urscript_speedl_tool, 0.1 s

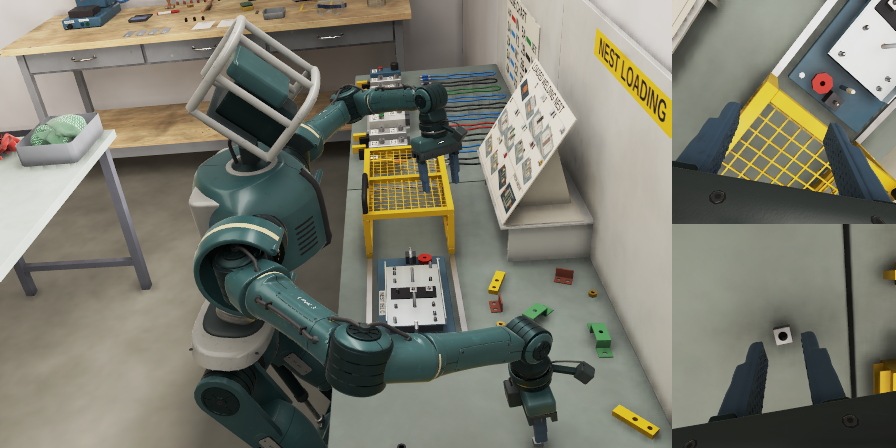R 255 940 789, 14 99 1, 2 0 -100, 29. L 173 773 1399, 7 98 -16, -92 0 -39, 70. Base. Camera 986, -6 52 85, 99 11 0

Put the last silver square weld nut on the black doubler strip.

speedl(in_tool([0.016, 0.000, 0.025, 0.00, 0.00, 0.00]), a=5) # right
rq_move(187) # right
speedl(in_tool([0.000, 0.000, 0.000, 0.00, 0.00, 0.00]), a=5) # left
rq_move(94) # left
set_base([0.000, 0.000, 0.00])
